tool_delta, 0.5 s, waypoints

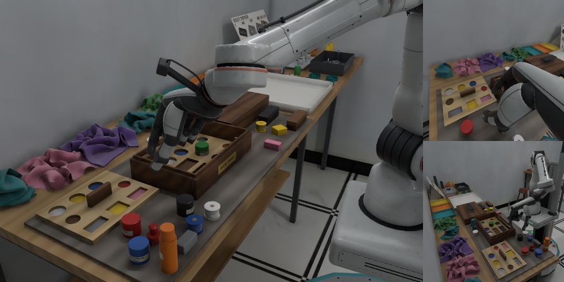R -118 376 698, -45 89 -10, -24 -1 97, 31, tips 21 30 177, 22 103 178, 9 61 105, -14 57 93, -30 55 84. Camera 536, 0 44 90, 100 -1 0

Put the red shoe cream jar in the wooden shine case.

R523445562491523515501t500500500i500500500m500500500r500500500l500500500
